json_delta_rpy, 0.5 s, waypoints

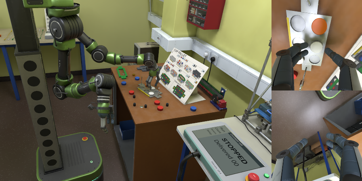R 207 -467 116, 16 0 -99, 55 83 9, 50, tips 0 -34 146, 12 33 146, -12 33 146. L 679 -32 42, -4 0 -100, 96 26 -4, 44, tips 0 30 145, 12 -31 147, -12 -30 147. Base. Camera -9 -1297 826, 34 79 -50, 93 -38 4

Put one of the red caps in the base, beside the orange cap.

{"right": {"position": {"x": 0.0, "y": 0.1, "z": 0.0}, "rotation": {"roll": -0.1, "pitch": 0.0, "yaw": 0.0}, "thumb": {"thumb_x": 0.0, "thumb_y": 0.1, "thumb_z": 0.2}, "index": {"index_x": 0.0, "index_y": 0.4, "index_z": 0.0}, "middle": {"middle_x": 0.0, "middle_y": 0.4, "middle_z": 0.0}}, "left": {"position": {"x": -86.7, "y": 3.1, "z": 40.0}, "rotation": {"roll": 0.0, "pitch": -0.1, "yaw": 9.6}, "grip": 0.45, "thumb": {"thumb_x": 0.0, "thumb_y": 7.1, "thumb_z": -0.1}, "index": {"index_x": 0.0, "index_y": -6.5, "index_z": 0.0}, "middle": {"middle_x": 0.0, "middle_y": -6.5, "middle_z": 0.0}}}
